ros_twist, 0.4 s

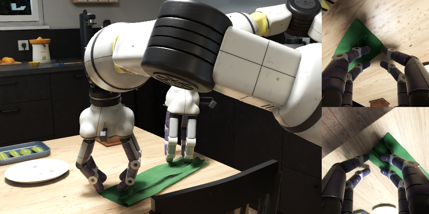R 780 25 781, 9 6 -99, -57 82 0, 38, tips 29 -32 235, 29 31 234, -29 32 235, -29 -32 235. L 834 319 782, 6 -10 -99, 85 53 0, 36, tips 29 31 235, 29 -30 234, -29 -31 234, -29 31 235. Camera 131 1174 1232, 51 -83 -21, -85 -52 -2

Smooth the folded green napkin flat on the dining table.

right_twist: {linear: {x: -0.001, y: -0.001, z: -0.010}, angular: {x: 0.00, y: 0.00, z: 0.00}}
right_gripper: {position: 0.038}
right_thumb: {thumb_x: 0.000, thumb_y: 0.000, thumb_z: 0.000}
right_index: {index_x: 0.000, index_y: 0.000, index_z: 0.000}
right_middle: {middle_x: 0.000, middle_y: 0.000, middle_z: 0.000}
right_ring: {ring_x: 0.000, ring_y: 0.000, ring_z: 0.000}
left_twist: {linear: {x: 0.000, y: 0.000, z: -0.012}, angular: {x: 0.00, y: 0.00, z: 0.00}}
left_gripper: {position: 0.038}
left_thumb: {thumb_x: 0.000, thumb_y: 0.000, thumb_z: 0.000}
left_index: {index_x: 0.000, index_y: 0.000, index_z: 0.000}
left_middle: {middle_x: 0.000, middle_y: 0.000, middle_z: 0.000}
left_ring: {ring_x: 0.000, ring_y: 0.000, ring_z: 0.000}
